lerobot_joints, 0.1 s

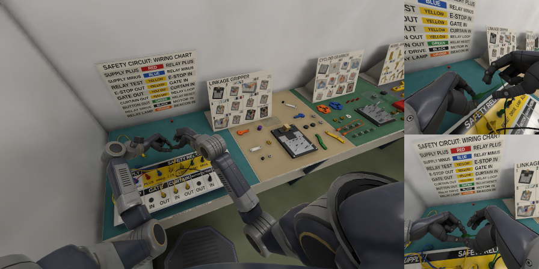R joints -16 10 -8 106 6 -62 52, 494 27 179, 15 66 -74, 98 -22 0, 24, tips 15 27 124, 23 66 125, 6 66 126, -10 40 66, -22 39 59. L joints -35 22 53 88 36 -83 -13, 509 63 129, -14 -70 -70, -98 20 -1, 2, tips 15 -34 125, 16 -57 126, 7 -45 63, -10 -43 56, -22 -41 51. Torso joints 703. Base. Head -11 52. Camera 108 -14 708, 61 -12 -78, -19 -98 0
{"right_j1.pos": -15.7, "right_j2.pos": 9.7, "right_j3.pos": -8.3, "right_j4.pos": 106.3, "right_j5.pos": 5.7, "right_j6.pos": -62.2, "right_j7.pos": 51.9, "right_grip.pos": 25, "right_thumb_x.pos": 15.2, "right_thumb_y.pos": 27.0, "right_thumb_z.pos": 124.4, "right_index_x.pos": 23.4, "right_index_y.pos": 66.4, "right_index_z.pos": 125.4, "right_middle_x.pos": 6.0, "right_middle_y.pos": 66.5, "right_middle_z.pos": 125.5, "right_ring_x.pos": -9.7, "right_ring_y.pos": 39.7, "right_ring_z.pos": 65.6, "right_little_x.pos": -21.6, "right_little_y.pos": 38.6, "right_little_z.pos": 59.4, "left_j1.pos": -35.4, "left_j2.pos": 22.0, "left_j3.pos": 53.5, "left_j4.pos": 87.5, "left_j5.pos": 36.0, "left_j6.pos": -83.0, "left_j7.pos": -13.4, "left_grip.pos": 2, "left_thumb_x.pos": 14.8, "left_thumb_y.pos": -33.9, "left_thumb_z.pos": 124.6, "left_index_x.pos": 15.9, "left_index_y.pos": -56.6, "left_index_z.pos": 126.0, "left_middle_x.pos": 6.6, "left_middle_y.pos": -45.1, "left_middle_z.pos": 63.0, "left_ring_x.pos": -10.2, "left_ring_y.pos": -42.6, "left_ring_z.pos": 55.8, "left_little_x.pos": -21.7, "left_little_y.pos": -41.5, "left_little_z.pos": 50.8, "t1.pos": 702.7, "forward.pos": 0.0, "left.pos": 0.0, "turn_left.pos": 0.0, "pan.pos": -11.0, "tilt.pos": 51.5}

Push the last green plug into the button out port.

{"right_j1.pos": -16.2, "right_j2.pos": 8.4, "right_j3.pos": -8.4, "right_j4.pos": 103.6, "right_j5.pos": 5.0, "right_j6.pos": -57.7, "right_j7.pos": 53.0, "right_grip.pos": 25, "right_thumb_x.pos": 15.1, "right_thumb_y.pos": 27.2, "right_thumb_z.pos": 124.5, "right_index_x.pos": 23.9, "right_index_y.pos": 66.5, "right_index_z.pos": 125.6, "right_middle_x.pos": 6.0, "right_middle_y.pos": 66.1, "right_middle_z.pos": 125.4, "right_ring_x.pos": -9.7, "right_ring_y.pos": 39.5, "right_ring_z.pos": 65.7, "right_little_x.pos": -21.4, "right_little_y.pos": 38.6, "right_little_z.pos": 59.5, "left_j1.pos": -35.4, "left_j2.pos": 21.9, "left_j3.pos": 53.5, "left_j4.pos": 87.6, "left_j5.pos": 36.0, "left_j6.pos": -83.0, "left_j7.pos": -13.4, "left_grip.pos": 0, "left_thumb_x.pos": 16.0, "left_thumb_y.pos": -44.7, "left_thumb_z.pos": 122.1, "left_index_x.pos": 17.2, "left_index_y.pos": -47.0, "left_index_z.pos": 122.6, "left_middle_x.pos": 6.6, "left_middle_y.pos": -45.1, "left_middle_z.pos": 63.0, "left_ring_x.pos": -10.5, "left_ring_y.pos": -42.5, "left_ring_z.pos": 55.8, "left_little_x.pos": -21.3, "left_little_y.pos": -41.5, "left_little_z.pos": 50.7, "t1.pos": 702.8, "forward.pos": 0.0, "left.pos": 0.0, "turn_left.pos": 0.0, "pan.pos": -10.9, "tilt.pos": 51.5}
